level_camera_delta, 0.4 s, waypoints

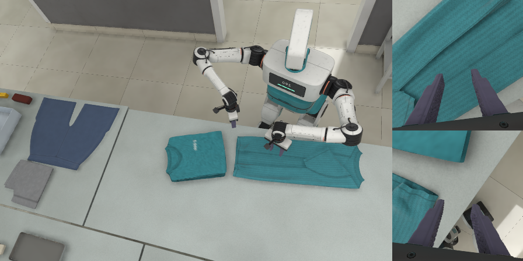R -72 1625 854, -1 100 0, -17 0 98, 48. L 154 1614 648, -1 100 -2, -78 1 62, 48. Base. Camera 2540, -16 88 44, 98 18 0

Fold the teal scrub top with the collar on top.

R513508469498447504500 L417507466489476507500 B500500500
